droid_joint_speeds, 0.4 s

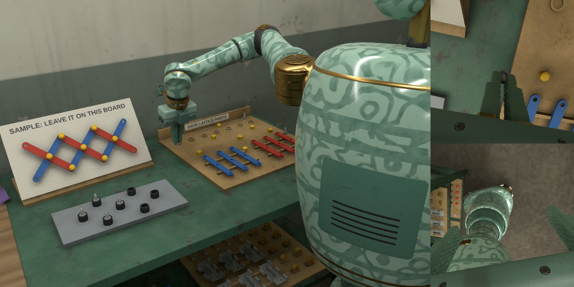R joints 137 51 -95 123 -97 121 -148, 344 -201 332, 0 0 -100, 0 -100 0, 110. L joints 107 36 100 113 -56 -86 -59, 94 648 92, 6 15 -99, 93 -37 0, 7. Torso joints 319. Base. Camera -804 -140 628, 74 53 -42, 57 -82 -3

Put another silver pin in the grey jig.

[0.00, 0.00, 0.00, 0.00, 0.00, 0.00, 0.00, 0.00, -0.01, 0.46, -0.09, 0.26, 0.19, -0.23, -0.63, 0.96, 0.000, 0.000, 0.000, 0.000]
